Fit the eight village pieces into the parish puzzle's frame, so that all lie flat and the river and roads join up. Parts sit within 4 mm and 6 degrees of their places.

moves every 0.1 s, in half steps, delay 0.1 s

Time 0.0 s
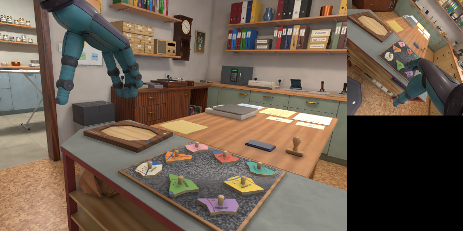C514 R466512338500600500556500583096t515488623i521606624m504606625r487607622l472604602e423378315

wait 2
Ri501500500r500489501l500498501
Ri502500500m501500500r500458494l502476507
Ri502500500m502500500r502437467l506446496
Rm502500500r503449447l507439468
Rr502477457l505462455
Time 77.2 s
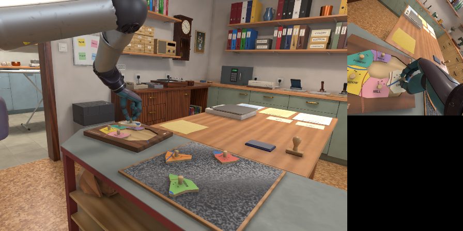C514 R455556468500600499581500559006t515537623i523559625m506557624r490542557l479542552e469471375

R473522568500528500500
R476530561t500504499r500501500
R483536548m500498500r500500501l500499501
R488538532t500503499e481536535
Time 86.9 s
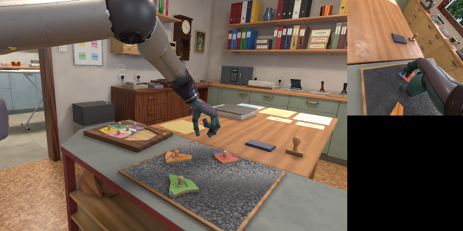C514 R531559435500600501600500507028t515526625i523568625m506568625r490540566l479539559e476477352

R581522451498510500500
R561528459
R544532472
R526532481500502498500
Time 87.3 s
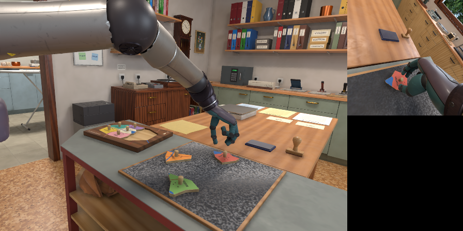C514 R546564427499600500600501502028t515526625i523568625m506568625r490540566l479539560e477483350

R514528491
R505516497
hold
R498502500
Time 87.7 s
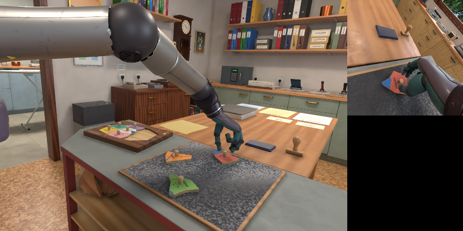C514 R548568425500600500600500501028t515526625i523568625m506568625r490540566l479539560e477485351

hold
hold
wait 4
R496496501
hold
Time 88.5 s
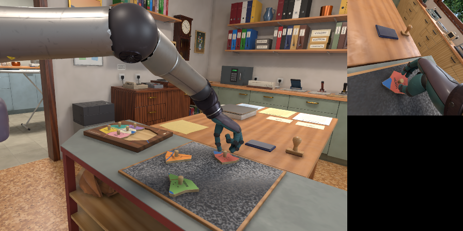C514 R548569426500600500600500501028t515526625i523568625m506568625r490540566l479539560e477486351

hold
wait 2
R498502498
R499504496t500503499i500499500
R499510496t501507498i500497499m500498499r500500499l500501499e501514496
